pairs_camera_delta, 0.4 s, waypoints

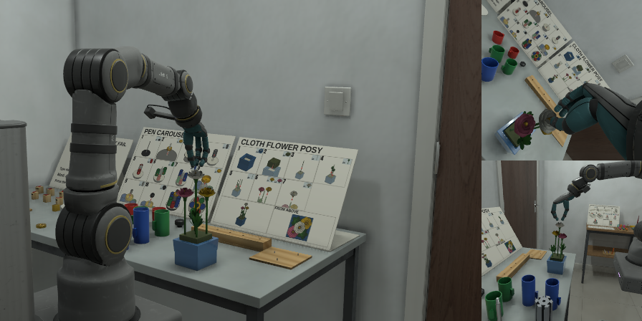R -110 4 1363, -1 99 17, 46 -14 88, 11, tips 13 28 104, 18 51 105, 4 51 106. Base. Camera 491, 2 -99 -16

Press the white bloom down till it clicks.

position x=+0 y=-8 z=-1 grip=-1 thumb thumb_x=+0 thumb_y=+0 thumb_z=+1 index index_x=+0 index_y=+0 index_z=+0 middle middle_x=+0 middle_y=-1 middle_z=+0 | base forward=+0 left=+0 turn_left=+0.0
